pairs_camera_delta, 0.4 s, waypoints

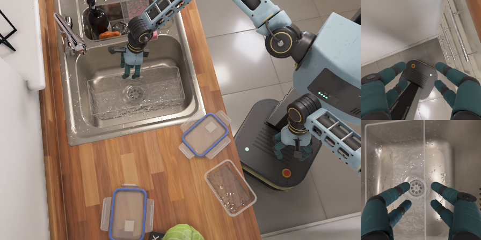R -199 -190 1223, -31 48 82, -20 -88 43, 35, tips 18 -26 131, 19 25 131, -19 26 131, -19 -26 131. L 359 104 1039, 11 61 79, -98 -7 19, 49, tips 19 32 130, 19 -33 131, -19 -33 131, -19 33 131. Camera 1972, 0 -32 -95

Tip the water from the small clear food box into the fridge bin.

R: position x=+0 y=-4 z=-10 rotation rx=-0.1 ry=+0.4 rz=-0.3 grip=+1 thumb thumb_x=+0 thumb_y=-1 thumb_z=+0 index index_x=+0 index_y=+1 index_z=+0 middle middle_x=+0 middle_y=+0 middle_z=+0 ring ring_x=+0 ring_y=+0 ring_z=+0 | L: position x=+0 y=+0 z=+0 rotation rx=+0.3 ry=-0.3 rz=+0.0 grip=+1 thumb thumb_x=+0 thumb_y=+0 thumb_z=+0 index index_x=+0 index_y=+0 index_z=+0 middle middle_x=+0 middle_y=+0 middle_z=+0 ring ring_x=+0 ring_y=+0 ring_z=+0
